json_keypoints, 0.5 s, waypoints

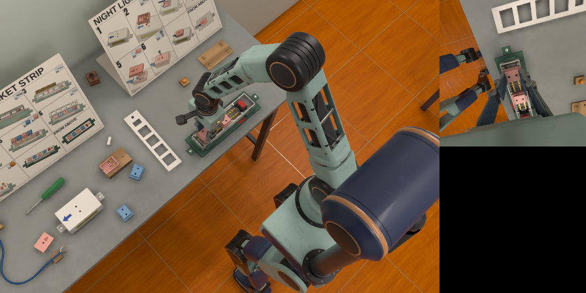R 434 48 66, 0 0 -100, 100 -1 0, 33. Base. Camera 26 489 1467, 23 -29 -93, -69 -72 6
{"arm": {"points": [434.6, 48.0, 186.1, 408.1, 48.3, 66.2, 460.8, 47.6, 66.1]}, "base": [0.0, 0.0, 0.000]}

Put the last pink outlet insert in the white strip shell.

{"arm": {"points": [433.6, 48.9, 183.2, 411.9, 48.8, 63.2, 455.0, 48.7, 63.2]}, "base": [0.1, 0.0, 0.000]}
